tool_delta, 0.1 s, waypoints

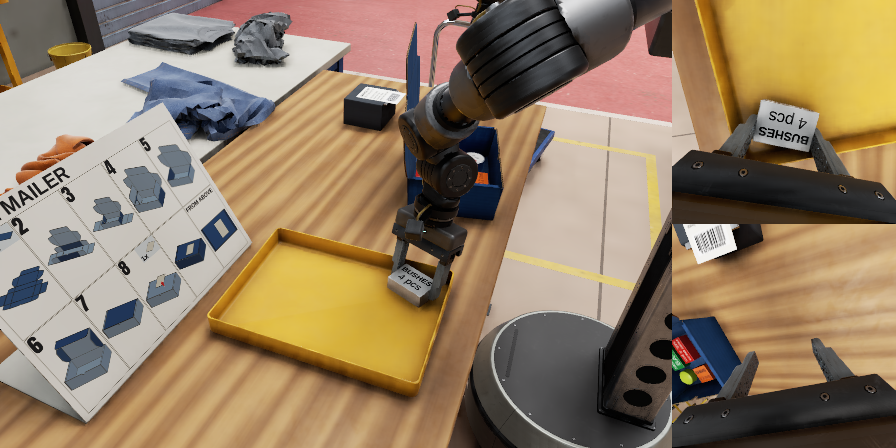R 347 504 1321, -16 97 -16, 37 21 90, 74. L 136 613 657, -16 97 -16, -71 0 70, 69. Base. Camera 635, 0 60 80, 100 0 0

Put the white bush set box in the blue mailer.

R500501500500501500500 L506500475500500500490 B500500500
